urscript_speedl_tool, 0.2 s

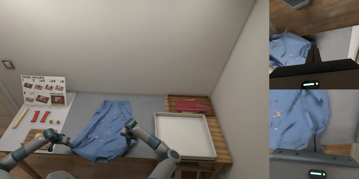R -30 1279 688, -8 100 1, 95 8 -30, 4. L -483 1303 674, 29 94 19, -95 26 16, 2. Base. Camera 1349, 1 70 71, 100 -2 0

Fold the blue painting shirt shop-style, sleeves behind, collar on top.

speedl(in_tool([-0.003, 0.007, -0.004, 0.03, -0.01, 0.04]), a=5) # right
rq_move(255) # right
speedl(in_tool([0.000, 0.000, 0.000, 0.00, 0.00, 0.00]), a=5) # left
rq_move(253) # left
set_base([0.000, 0.000, 0.00])
